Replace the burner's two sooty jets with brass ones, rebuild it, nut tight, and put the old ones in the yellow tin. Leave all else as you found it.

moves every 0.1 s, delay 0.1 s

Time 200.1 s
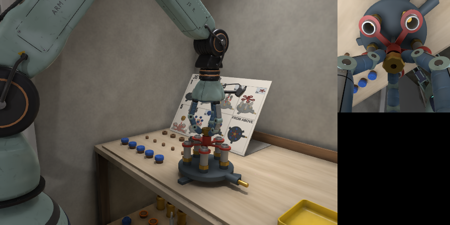C514 R526559435500600500459500409028t500477647i518511646m480509647e467448394

R500500500500448500500t500496500i504502500m497504500
R501500500500449501500
R500500500500450501500
R500500500501449500500i502500500m499501500
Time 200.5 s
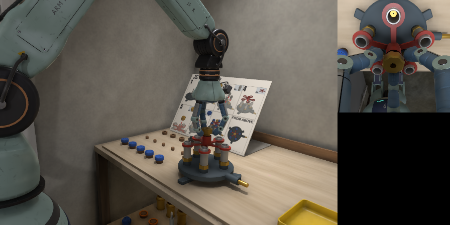C514 R526559434500600500535500406036t500473647i522513646m477513647e467448394

R500500500501449500500
R500500500500448501500
R500500500500448501500
R500500500501449500500
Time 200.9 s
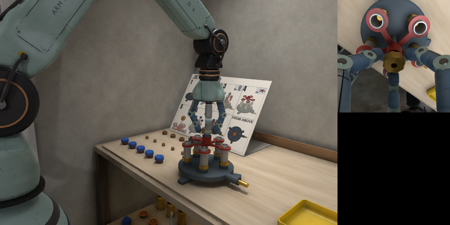C514 R526559434500600500591500458038t500473647i523513646m477513647e467448394

R500500500501449500500t500499500
R500500500500449500500
R500500500500449500500
R500500500500449501500
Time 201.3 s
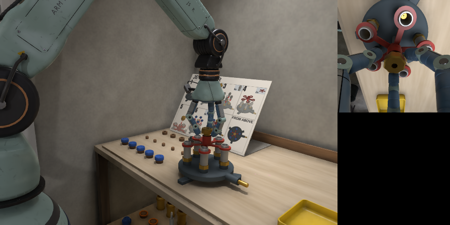C514 R526559434500600500594500533038t500472647i523513646m477513647e467447394

R500500500500449501500
R500500500500448500500
R500500500501448500500
R500500500501448501500
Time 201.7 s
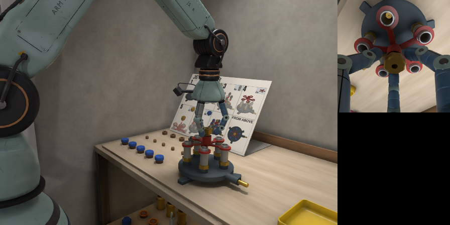C514 R526559434500600500544500590038t500472647i523513646m477513647e467447393

R500500500500449501500
R500500500500449500500
R500500500500449500500
R500500500500449500500
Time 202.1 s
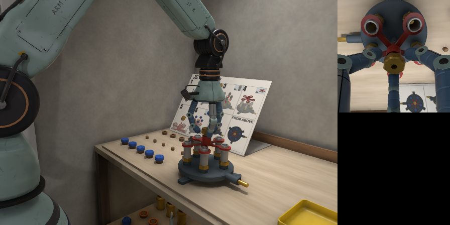C514 R526559434500600500469500595038t500472647i523513646m477513647e467448394

R500500500501448500500
R500500500501448500500
R500500500500448500500
R500500500500449500500
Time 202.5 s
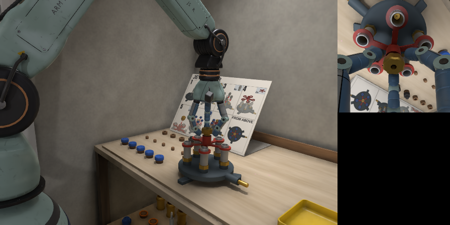C514 R526559434500600500411500546038t500472647i523513646m477513647e467448394

R500500500500449500500
R500500500500451500500t500506500i496498501m505497500
R500500500500459501500
R500500500500471501500t500506500i496498500m505497500
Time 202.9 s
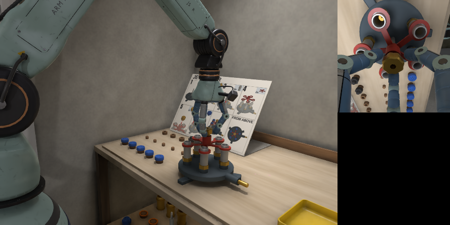C514 R526559434500600500403500476032t500476647i521512647m480512647e467448394

R500500500500494500500t500501500i494497500m501500500
R500500500500519500500m501500499
R500500500500537500500i497499499
R500500500500547499500t500508497i493497496m508495496
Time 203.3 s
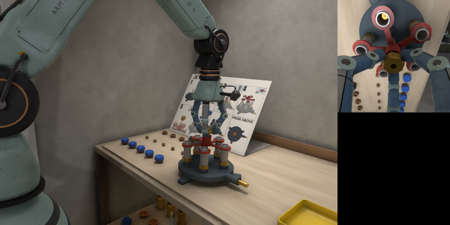C514 R526559434500600500400500495029t500477647i518509648m480512647e467448394

R500500500500551499500t500513495i486493492m515491493
R500500501500551500500t500517493i480490489m521487489
R500500501499552500500t500515493i480491489
R500500500499551500500
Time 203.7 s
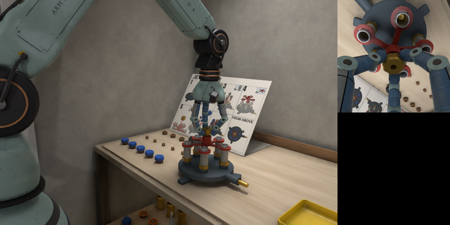C514 R526559434500600500425500566024t500480646i518508646m482512646e467448394

R500500500500551500500
R500500500500550500500
R500499500499551500500
R500500500499551500500
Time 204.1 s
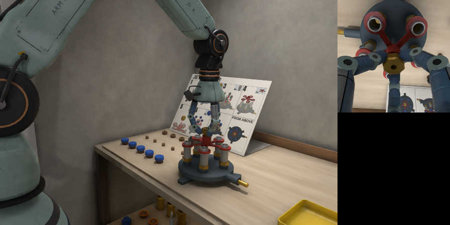C514 R526559435500600500492500600024t500480646i518508646m482512646e467448394

R501500500500551499500
R501499500500551499500i479493489
R501500499499551500500
R501500499499552500500
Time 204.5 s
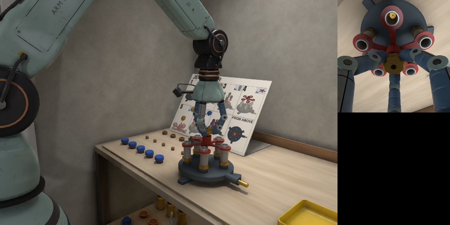C514 R526559435500600500565500576024t500480646i518508646m483512646e467448394

R501500499500551500500
R501500499500551500500
R500500499499550500500i479494489m518486489
R500500499499551499500
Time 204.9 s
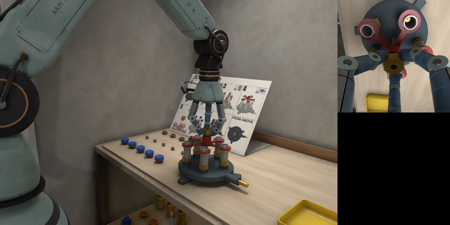C514 R526559435500600500599500510024t500480646i518508646m483512646e467448394

R500500498500552499500
R500500498500552500500
R500500498499551500500i479495490
R500500498499551500500
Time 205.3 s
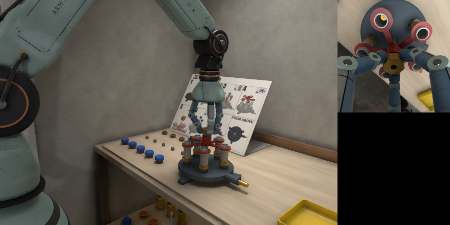C514 R526559435500600500577500437024t500480646i518508646m482511646e467448394

R499500498500551500500i478495489
R499500498500551500500
R499500498499551500500
R499500499499550500500
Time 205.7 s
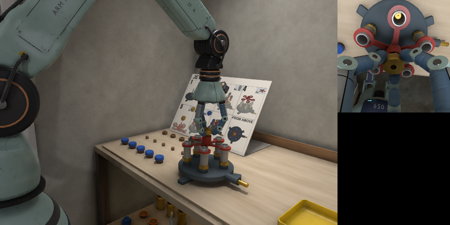C514 R527559435500600500511500401024t500480646i518508646m482511646e467448394

R499500499499551500500
R498500499499550500500
R498500499499542500500
R498500499500532500500
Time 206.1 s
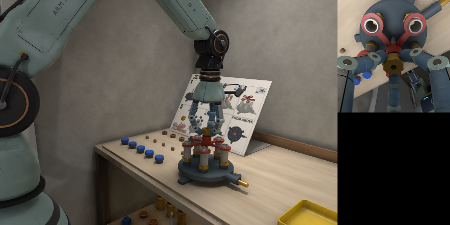C514 R527559435500600500443500418024t500480646i518508646m482511646e467448394

R498500499500517500500
R499500500500506500500
hold
hold
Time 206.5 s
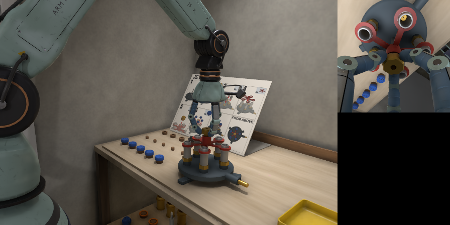C514 R527559434500600500430500428024t500480646i517508646m482511646e467448394

R498500500500487500500t500507497i489497495m510493495
R498500500500473500500t500500501i500499500m501500500
R498500500500461500500t500498500i502501500m499501500
R499500500500452501500t500496500i503502500m497502500
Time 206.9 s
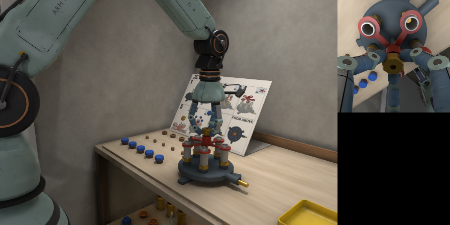C514 R526559434500600500459501409028t500478647i519509647m481511647e467448394

R499500500500449501500t500495499i505504500m495503500
R500500500500448500500t500496499i505504500m496502500
R500500500500448500500i503503500
R500500500500449500500t500499500
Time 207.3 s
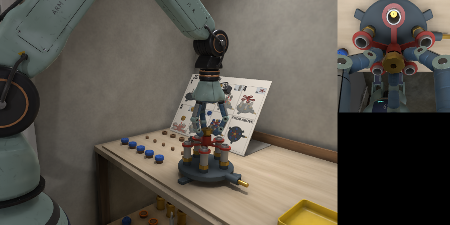C514 R526559434500600500536500407039t500472646i524513646m476513646e467448394

R500500500501450501500
R500500500501450501500
R500500500500449500500
R500500500500449500500
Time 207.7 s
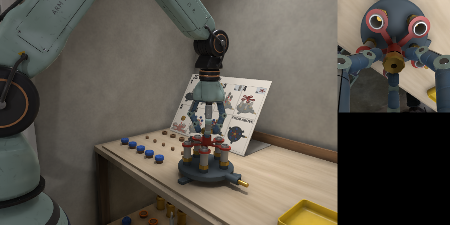C514 R526559434500600500590500457039t500472646i524513646m476514646e467448394

R500500500500448501500
R500500500500448501500
R500500500501449500500
R500500500501449500500
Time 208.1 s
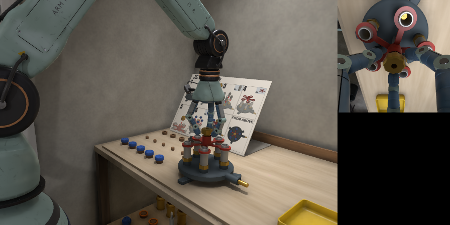C514 R526559435500600500594500534039t500472646i524513646m476514646e467448394

R500500500500450500500
R500500500500449501500
R500500500500449501500
R500500500500448500500
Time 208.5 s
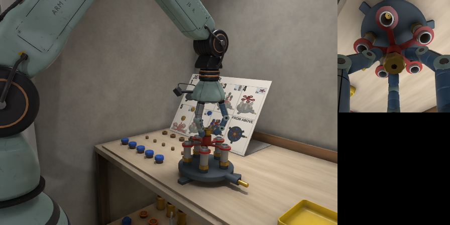C514 R526559434500600500544500590039t500472646i524513646m476514646e467448394

R500500500501449500500
R500500500501450501500
R500500500500449500500
R500500500500448500500
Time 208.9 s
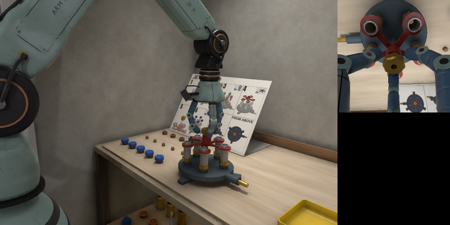C514 R526559434500600500469500595039t500472646i524513646m476514646e467448394

R500500500500448500500
R500500500500448500500
R500500500500450500500
R500500500501450501500
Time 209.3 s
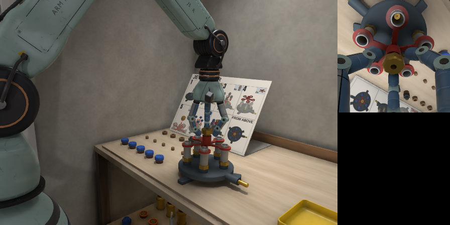C514 R526559434500600500411500545039t500472646i524513646m476514646e467448394

R500500500501449501500
R500500500500450500500t500504500i496498500m504498500
R500500500500458500500
R500500500500468500500t500504500i496498500m504498500
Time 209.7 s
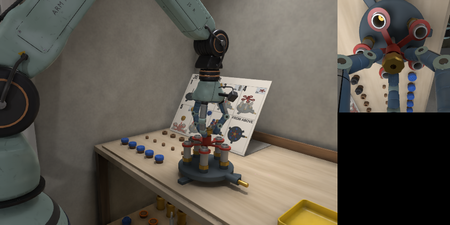C514 R526559435500600500403500476033t500475646i522512646m479512647e467448394

R500500500500482500500t500504500i496498500m504498500
Rt500504500i496498500m504498500
Rt500499500i496498500m504498500
R500500500500500500500t500504499i495497498m505497498
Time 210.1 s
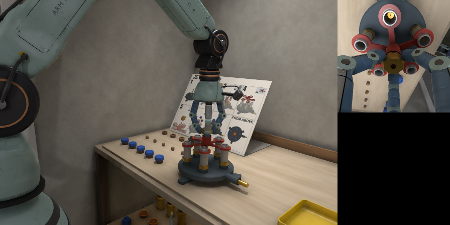C514 R526559434500600500408500461028t500477647i519510647m481511647e467448394

Rt500512495i486492492m514492492
R500500500500502500500t500520491i478487486m523487486
R500500500500513500500t500520490i476486485m525486484
R500500500500527500500i476487485
R500499500500540500500i476488485
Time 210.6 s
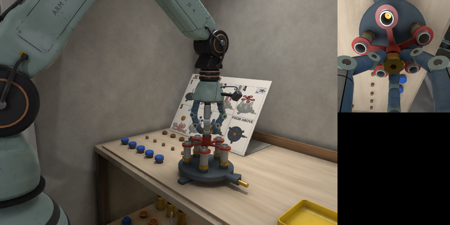C514 R526559435500600500402500481024t500479646i518509646m483511646e467448394

R500499500500550499500m523485485
R500500500499554499500
R500499500499555500500
R500499500500554500500
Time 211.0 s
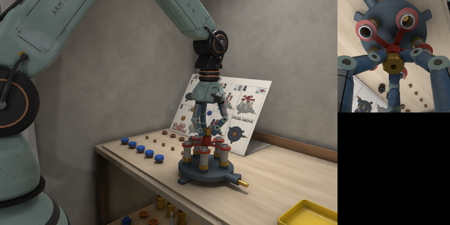C514 R526559435500600500417500555024t500479646i518509646m483511646e467448394

R500500499500555500500
R500499499500555500500i475489486m523484485
R500499500499555500500
R500500499499555500500
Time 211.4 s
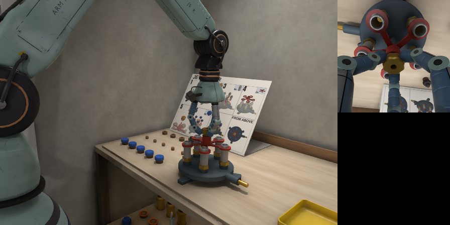C514 R526559435500600500485500599024t500480646i518509646m483511646e467448394

R500500499499555499500
R500499499499553499500
R500499499500548500500
R500500499500539500500
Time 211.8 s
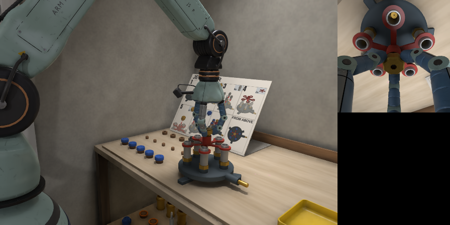C514 R526559435500600500560500580024t500480646i518509646m483511646e467448394

R500500499500529500500
R500499499500524500500
R500499499499524500500i475489485m523483484
R500500499499524500500
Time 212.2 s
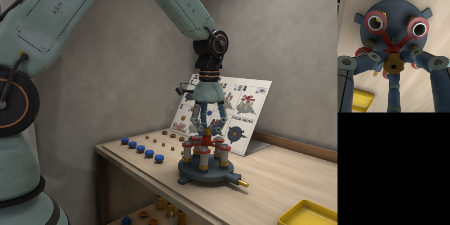C514 R526559435500600500587500550024t500480646i518509646m483511646e467448394

R500499499500523500500
R500499499500524500500
R500499499500524500500
R500499499500523500500
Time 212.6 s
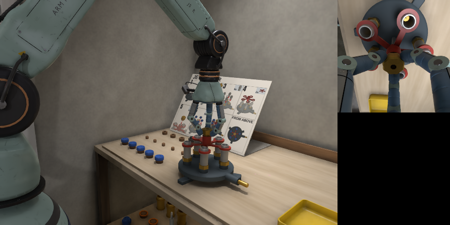C514 R526559435500600500599500515024t500480646i518509646m483511646e467448394

R500499498499523500500
R500499499499523500500
R500499499500523500500
R499499498500524500500i475490486
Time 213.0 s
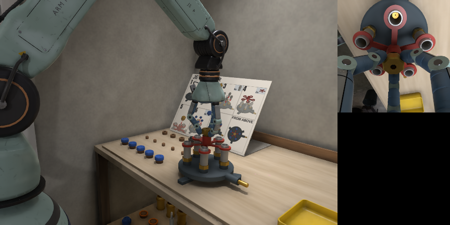C514 R526560435500600500598500480024t500480646i518509646m483510646e467448394

R499499499500524500500
R499499499500524500500
R499499498500523500500
R499499499499523500500
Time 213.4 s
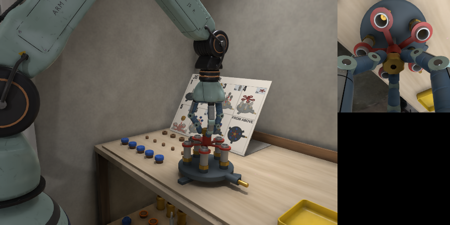C514 R526560435500600501585500447024t500480646i518509646m483510646e467448394

R499499499499523500500i474490485m522483484
R499499499500523500500
R499499499500523500500
R499499499500524500500
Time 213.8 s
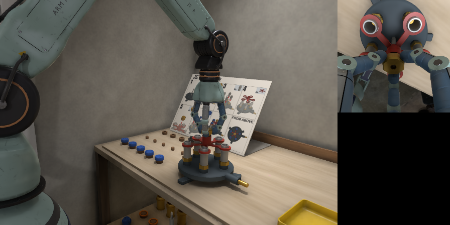C514 R526560435500600500561500421024t500480646i517509646m482510646e467448394

R499499499500524500500
R499499499499524500500
R499499499499524500500
R499499499500523500500
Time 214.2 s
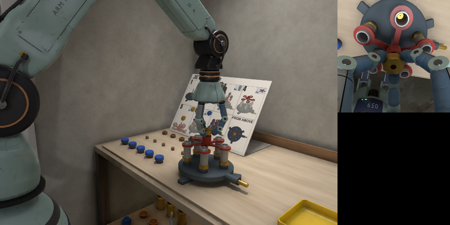C514 R526560435500600500528500404024t500480646i517509646m482510646e467448394

R499499499500523500500
R499499499500524500500
R499499499500524500500i474492486
R499499499500523500500
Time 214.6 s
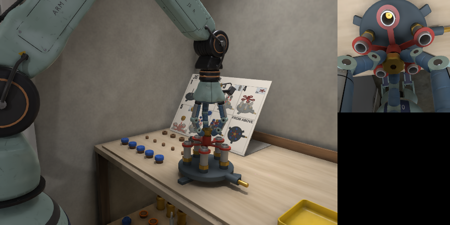C514 R526560435500600500493500400024t500480646i518509646m483511646e467448394

R499499499500524500500
R499499500499524500500
R499499500499523500500i473493485m521481485
R500499499500517500500
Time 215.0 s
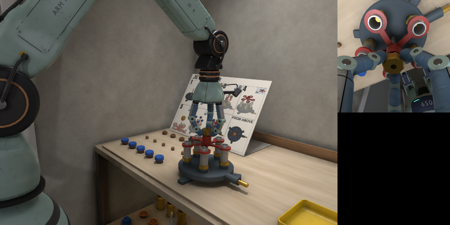C514 R526560435500600500460500408024t500480646i519508646m484512646e467448394

R500499499500512500500i471495485m520479485
R499499500500509500500
R499499500500509500500
R500499500500509500500i471497485m519478485
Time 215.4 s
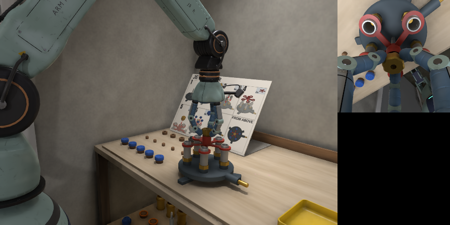C514 R526560435500600500447500415024t500480646i519507646m484512646e467448394

R500499500500508500500
R499499500500508500500
R499499500500507500500i470498485m519477484
R500500500500499500500
